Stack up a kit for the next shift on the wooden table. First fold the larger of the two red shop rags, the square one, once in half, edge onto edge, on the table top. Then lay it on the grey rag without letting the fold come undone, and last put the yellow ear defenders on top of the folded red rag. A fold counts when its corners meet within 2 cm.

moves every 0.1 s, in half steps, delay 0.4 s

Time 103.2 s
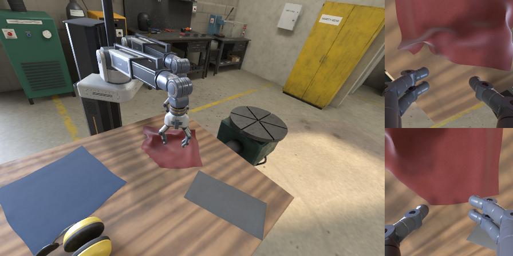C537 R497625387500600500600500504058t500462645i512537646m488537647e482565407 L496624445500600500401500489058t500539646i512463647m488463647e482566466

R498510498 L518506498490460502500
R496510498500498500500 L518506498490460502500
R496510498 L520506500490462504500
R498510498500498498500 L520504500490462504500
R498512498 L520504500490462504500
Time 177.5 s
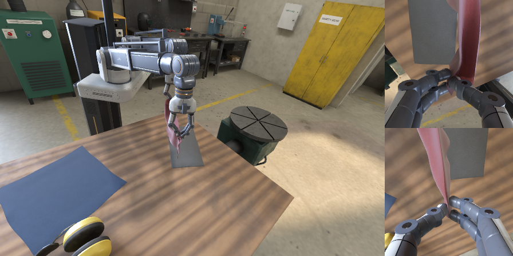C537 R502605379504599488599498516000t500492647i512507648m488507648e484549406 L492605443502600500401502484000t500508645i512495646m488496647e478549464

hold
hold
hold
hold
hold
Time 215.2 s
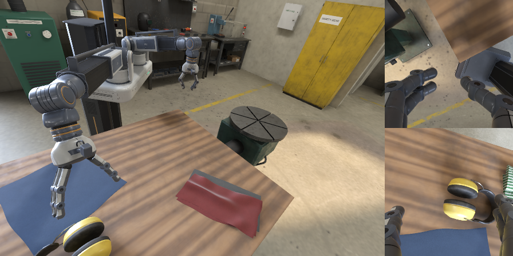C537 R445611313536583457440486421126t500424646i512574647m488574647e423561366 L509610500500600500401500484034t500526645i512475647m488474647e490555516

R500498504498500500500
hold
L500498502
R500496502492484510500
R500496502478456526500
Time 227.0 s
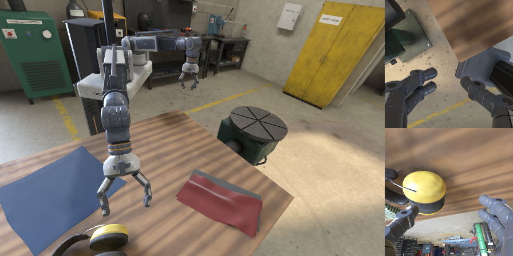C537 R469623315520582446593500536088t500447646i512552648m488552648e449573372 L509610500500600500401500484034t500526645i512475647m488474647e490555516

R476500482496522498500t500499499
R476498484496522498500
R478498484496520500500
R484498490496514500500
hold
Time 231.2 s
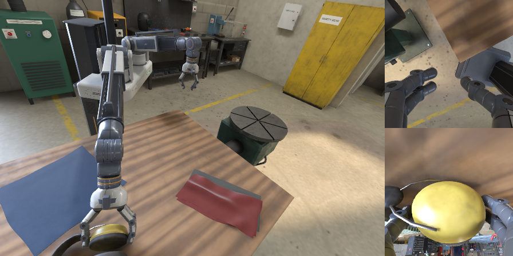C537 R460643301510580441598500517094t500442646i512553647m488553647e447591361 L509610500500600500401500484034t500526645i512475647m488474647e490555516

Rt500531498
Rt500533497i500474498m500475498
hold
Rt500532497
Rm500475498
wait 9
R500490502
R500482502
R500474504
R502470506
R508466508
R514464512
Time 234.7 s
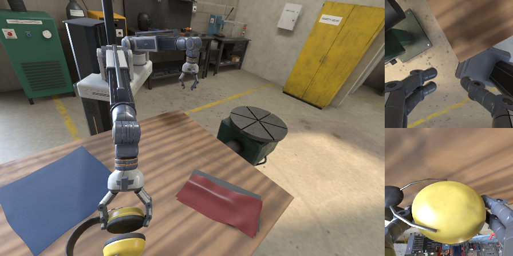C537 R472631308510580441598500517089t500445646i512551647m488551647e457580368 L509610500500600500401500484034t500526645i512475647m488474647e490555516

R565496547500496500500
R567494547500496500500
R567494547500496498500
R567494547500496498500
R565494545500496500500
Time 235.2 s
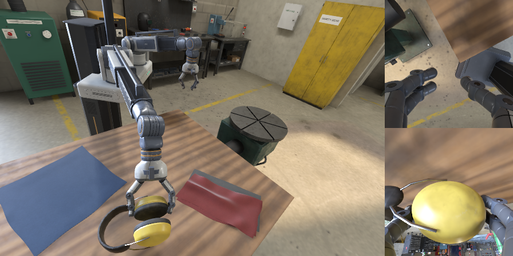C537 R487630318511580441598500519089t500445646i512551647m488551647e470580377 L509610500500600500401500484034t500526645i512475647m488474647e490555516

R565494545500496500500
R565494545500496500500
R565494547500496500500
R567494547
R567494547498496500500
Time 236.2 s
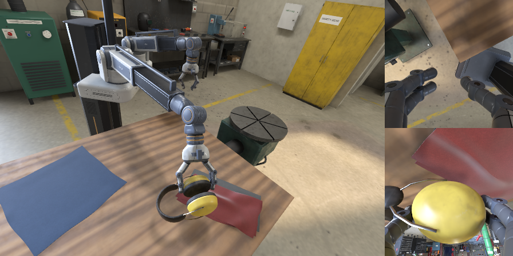C537 R522630340515580442597500525089t500445646i512551647m488551647e497580395 L509610500500600500401500484034t500526645i512475647m488474647e490555516

R546502533
R540504529
R532508526
R526512522
R518516516
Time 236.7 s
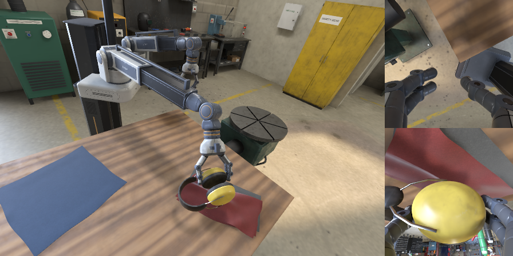C537 R538631350516580443596500528089t500445646i512551647m488551647e510580403 L509610500500600500401500484034t500526645i512475647m488474647e490555516

R512518512
R504512506
hold
hold
hold
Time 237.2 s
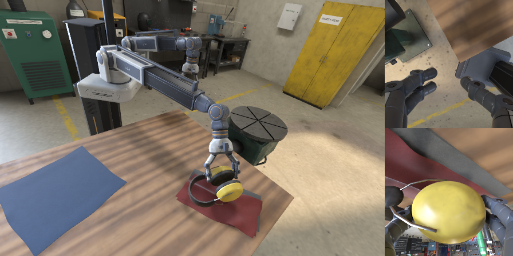C537 R546635356516580443596500528089t500445646i512551647m488551647e518583407 L509610500500600500401500484034t500526645i512475647m488474647e490555516

hold
hold
hold
R496492502
hold
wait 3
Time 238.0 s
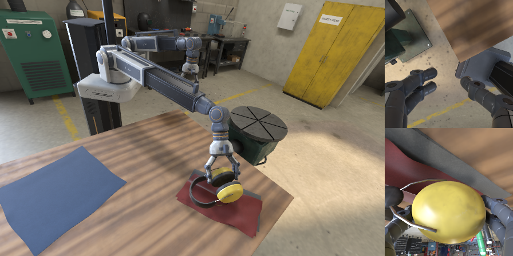C537 R547637356516580443596500528089t500445646i512551647m488551647e518585408 L509610500500600500401500484034t500526645i512475647m488474647e490555516

R498500508498504500500
R498506514498508500500
R500508514500508500500
R498508510500506500500
R498506506
R498508506
R500506504
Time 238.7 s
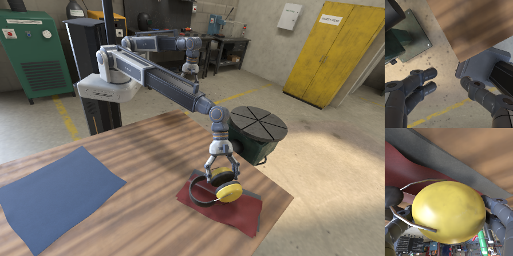C537 R547637357515580442597500525089t500445646i512551647m488551647e519586409 L509610500500600500401500484034t500526645i512475647m488474647e490555516

R498506502
R498502502500502500500
hold
hold
hold
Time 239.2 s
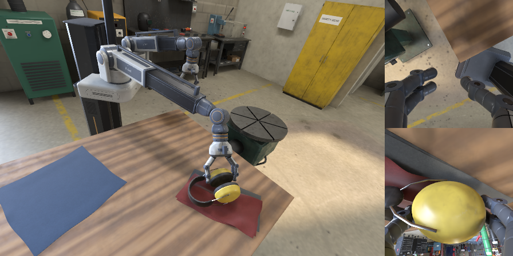C537 R547640358513580442597500523089t500445646i512551647m488551647e520589410 L509610500500600500401500484034t500526645i512475647m488474647e490555516

R498498502
R498500502500500498500
hold
hold
hold
R498498502t500516500i500487500m500487500
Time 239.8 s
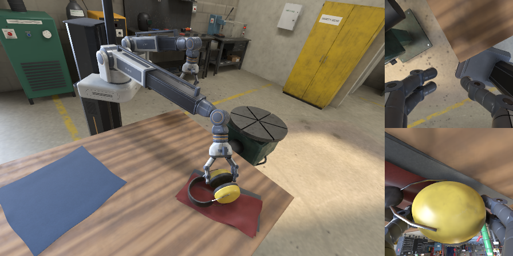C537 R547642358513580442598501522089t500445646i512551647m488551647e520590410 L509610500500600500401500484034t500526645i512475647m488474647e490555516

Rt500499500i500500501m500500501
Rt500499500i500502500m500502500
Rt500498500i500503500m500503500
Rt500497500i500503500m500503500
Rt500493500i500507500m500507500
Rt500486500i500517500m500515500
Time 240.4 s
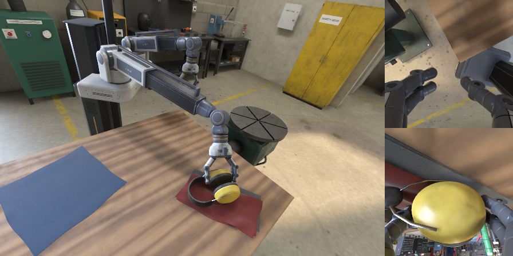C537 R547642358513580442598501522092t500443645i512553647m488553647e520590410 L509610500500600500401500484034t500526645i512475647m488474647e490555516

Rt500489500i500514500
Rt500493500i500508499
Rt500498500
hold
hold
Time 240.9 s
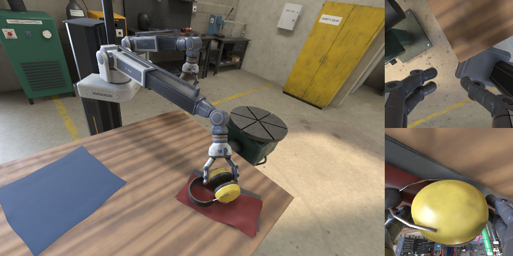C537 R547642358513580442598500522115t500433646i512565647m488564647e520590410 L509610500500600500401500484034t500526645i512475647m488474647e490555516

Rt500501500
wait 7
R498494502
hold
R498492502
R498488504
R498480506
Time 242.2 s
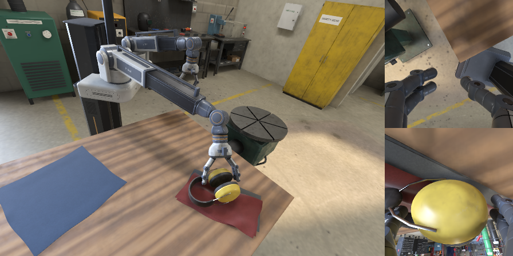C537 R547642358513580442598500522122t500430645i512569646m488569647e520590410 L509610500500600500401500484034t500526645i512475647m488474647e490555516

R498472508
R498464508
R496458510
R494450516
R494440522
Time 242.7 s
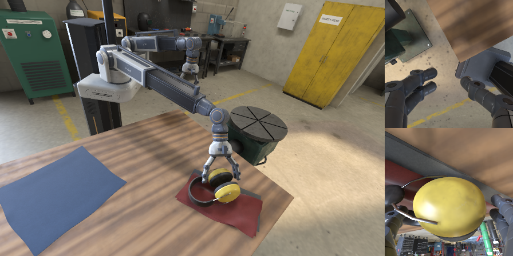C537 R546640359513580442598500522122t500430645i512569646m488569647e520589410 L509610500500600500401500484034t500526645i512475647m488474647e490555516

R492430526
R490426528
R478428534504500502500
R463438547512500504500
R445448557520500504500
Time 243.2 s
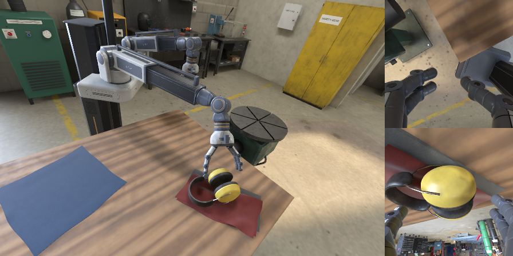C537 R546628362513580442598500522122t500430645i512569646m488569647e519580413 L509610500500600500401500484034t500526645i512475647m488474647e490555516

R435456563524500506500
R431458567526500506500
R429460569526500506500
R429460567526500508500
R429462567526500508500
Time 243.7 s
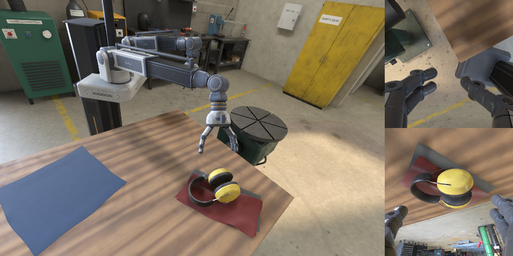C537 R539614372512584448597500522122t500430645i512569646m488569647e513564419 L509610500500600500401500484034t500526645i512475647m488474647e490555516

R429460567526500508500
R427462567528502508500
R443468553522502506500
R470482528512500504500
hold
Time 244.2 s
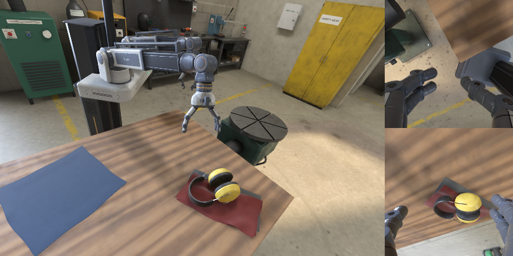C537 R521604391507595469597500523122t500430645i512569646m488569647e499552425 L509610500500600500401500484034t500526645i512475647m488474647e490555516

hold
R498498502
hold
hold
hold
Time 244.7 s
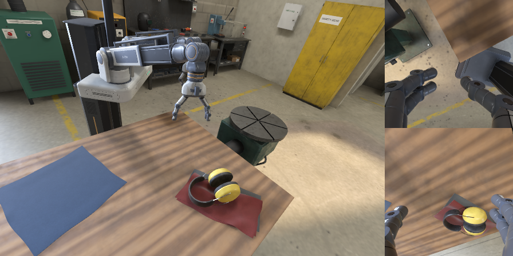C537 R512599400504598481597500522122t500430645i512569646m488569647e491546428 L509610500500600500401500484034t500526645i512475647m488474647e490555516

R498498502
hold
hold
hold
hold
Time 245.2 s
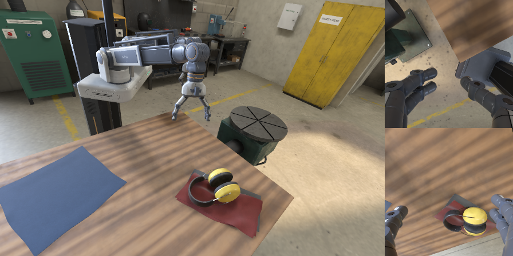C537 R511600400504598481597500522122t500430645i512569646m488569647e491546427 L509610500500600500401500484034t500526645i512475647m488474647e490555516

hold
hold
hold
hold
hold
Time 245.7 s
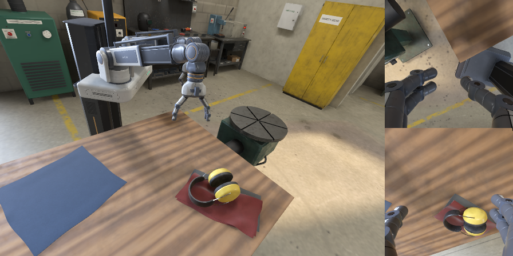C537 R511600400504598481597500522122t500430645i512569646m488569647e491546427 L509610500500600500401500484034t500526645i512475647m488474647e490555516

done
